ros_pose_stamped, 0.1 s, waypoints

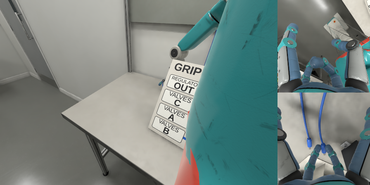R 249 -646 36, -8 11 -99, -98 15 10, 95, tips 0 -95 109, 95 0 109, 0 13 124, -17 0 128. L 415 47 605, 0 0 -100, 0 -100 0, 50, tips 0 32 123, 73 0 123, 0 -32 123, 17 0 79. Base. Head -57 35. Camera 123 -74 412, 44 -69 -58, -84 -54 0
right_pose: {position: {x: 0.2490, y: -0.6456, z: 0.0361}, orientation: {x: -0.647, y: 0.759, z: 0.070, w: 0.005}}
right_gripper: {position: 0.0946}
right_thumb: {thumb_x: 0.0000, thumb_y: -0.0947, thumb_z: 0.1087}
right_index: {index_x: 0.0950, index_y: 0.0000, index_z: 0.1091}
right_middle: {middle_x: 0.0000, middle_y: 0.0133, middle_z: 0.1235}
right_ring: {ring_x: -0.0170, ring_y: 0.0000, ring_z: 0.1275}
left_pose: {position: {x: 0.4149, y: 0.0468, z: 0.6048}, orientation: {x: -1.000, y: 0.001, z: 0.001, w: 0.000}}
left_gripper: {position: 0.0499}
left_thumb: {thumb_x: 0.0000, thumb_y: 0.0316, thumb_z: 0.1231}
left_index: {index_x: 0.0728, index_y: 0.0000, index_z: 0.1231}
left_middle: {middle_x: 0.0000, middle_y: -0.0316, middle_z: 0.1233}
left_ring: {ring_x: 0.0171, ring_y: 0.0000, ring_z: 0.0794}
base: {forward: 0.0000, left: 0.0000, turn_left: 0.000}
head: {pan: -0.999, tilt: 0.618}

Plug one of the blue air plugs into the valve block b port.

right_pose: {position: {x: 0.2491, y: -0.6395, z: 0.0648}, orientation: {x: -0.647, y: 0.759, z: 0.070, w: 0.005}}
right_gripper: {position: 0.0909}
right_thumb: {thumb_x: 0.0000, thumb_y: -0.0955, thumb_z: 0.1081}
right_index: {index_x: 0.0950, index_y: 0.0000, index_z: 0.1097}
right_middle: {middle_x: 0.0000, middle_y: 0.0102, middle_z: 0.1224}
right_ring: {ring_x: -0.0102, ring_y: 0.0000, ring_z: 0.1252}
left_pose: {position: {x: 0.4154, y: 0.0469, z: 0.6051}, orientation: {x: -1.000, y: 0.000, z: 0.000, w: 0.000}}
left_gripper: {position: 0.0501}
left_thumb: {thumb_x: 0.0000, thumb_y: 0.0318, thumb_z: 0.1230}
left_middle: {middle_x: 0.0000, middle_y: -0.0313, middle_z: 0.1233}
left_ring: {ring_x: 0.0170, ring_y: 0.0000, ring_z: 0.0794}
base: {forward: 0.0004, left: 0.0000, turn_left: 0.000}
head: {pan: -0.991, tilt: 0.618}
